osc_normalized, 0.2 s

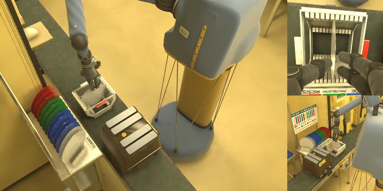R 567 -386 223, 2 9 -100, 19 98 9, 9, tips 0 -17 177, 15 15 178, -15 14 178. Base. Camera 1188 581 1811, -41 -36 -84, -68 73 2

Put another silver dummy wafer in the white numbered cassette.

[0.074, 0.054, 0.204, 0.004, -0.001, 0.021, 0.88, 0.000, 0.000, 0.000, 0.000, 0.000, 0.000, 0.000, 0.000, 0.000, 0.000, 0.000, 0.002]
